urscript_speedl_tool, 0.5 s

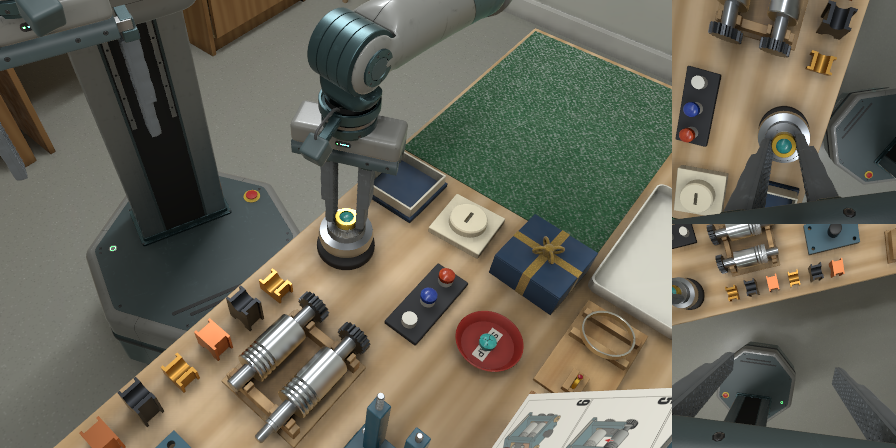R -260 430 451, 0 100 0, -89 0 -47, 128. L 16 620 512, 0 100 0, -96 0 29, 31. Base. Camera 698, 0 78 62, 100 0 0

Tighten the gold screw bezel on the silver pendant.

speedl(in_tool([0.000, 0.000, 0.000, 0.00, 0.00, 0.00]), a=5) # right
rq_move(0) # right
speedl(in_tool([0.000, 0.000, 0.000, 0.00, -0.01, 0.02]), a=5) # left
rq_move(166) # left
set_base([0.000, 0.000, 0.000])
